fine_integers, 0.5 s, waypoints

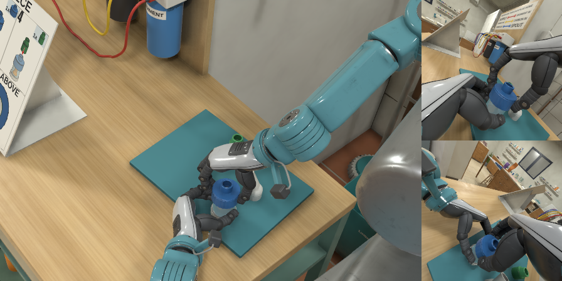R 450 -15 77, 0 0 -100, 88 48 0, 43, tips 15 16 124, 21 74 125, 4 74 125. L 452 -14 39, 0 -94 -35, -100 0 0, 36, tips 16 -19 124, 22 -68 125, 4 -71 125. Base. Camera -41 491 993, 49 -45 -74, -61 -79 8
45027,-1455,7654,15960,27056,54,4312,1499,1585,12427,2112,7404,12491,446,7390,12506,45167,-1385,3868,14621,-14665,10213,3560,1556,-1913,12443,2198,-6828,12509,435,-7119,12498,0,0,0

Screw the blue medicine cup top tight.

45164,-1422,7443,20830,23439,22,2860,1639,3631,12038,2031,6185,12238,483,6566,12310,45206,-1381,3839,14725,-14735,10140,2104,1705,-3994,11955,2037,-5612,12217,403,-6330,12322,1,-70,-2
